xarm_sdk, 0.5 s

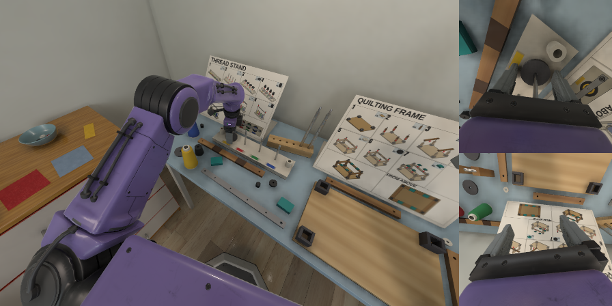R 490 -462 1061, 0 0 -100, 0 100 0, 94. L 633 186 835, 0 0 -100, 100 9 0, 69. Base. Camera 123 24 1341, 61 21 -76, 32 -95 0
right.set_servo_cartesian([490.3, -462.0, 1061.2, 180.0, 0.0, 180.0])
right.set_gripper_position(850)
left.set_servo_cartesian([632.9, 186.1, 835.5, 179.9, -0.1, 95.1])
left.set_gripper_position(628)
base.move(0.0, 0.0, 0.0)

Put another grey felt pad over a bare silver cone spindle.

right.set_servo_cartesian([490.3, -461.9, 1061.3, 180.0, 0.0, 180.0])
left.set_servo_cartesian([616.9, 209.2, 878.6, 179.9, -0.1, 93.5])
